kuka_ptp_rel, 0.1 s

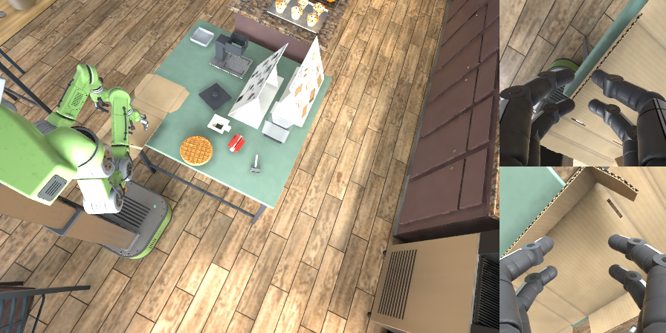R joints -30 -32 79 64 122 145 13, 389 -19 853, 0 0 -100, -76 65 0, 56, tips 18 -37 147, 18 35 147, -18 38 146, -18 -38 147. L joints -5 -29 68 76 116 153 -114, 425 169 848, 0 0 -100, 57 -82 1, 16, tips 18 16 146, 18 -16 146, -18 -16 146, -18 15 146. Torso joints 673. Base. Camera -22 -723 2064, 38 7 -92, 43 -89 11

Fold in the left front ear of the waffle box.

R: PTP_REL {A1 0.24, A2 2.30, A3 -0.35, A4 -2.63, A5 0.62, A6 -0.66, A7 -2.93}
R: GRIP(41.8)
R: SET_thumb({thumb_x 0.0, thumb_y 3.3, thumb_z 0.0})
R: SET_index({index_x 0.0, index_y -3.1, index_z 0.0})
R: SET_middle({middle_x 0.0, middle_y -3.0, middle_z 0.0})
R: SET_ring({ring_x 0.0, ring_y 2.6, ring_z 0.1})
L: PTP_REL {A1 0.94, A2 -0.85, A3 0.18, A4 0.54, A5 -0.71, A6 0.76, A7 1.44}
L: GRIP(8.7)
